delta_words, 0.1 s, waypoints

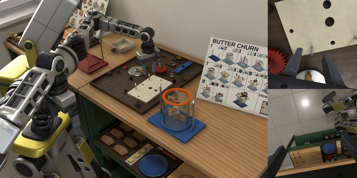R -260 638 747, 0 100 0, -71 0 70, 110. L 15 894 1410, 0 100 -1, -93 0 -36, 40. Base. Camera 970, -4 58 81, 100 7 0

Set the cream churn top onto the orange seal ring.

R right 0 L down 11 away 1 tipaway 0 B500500500
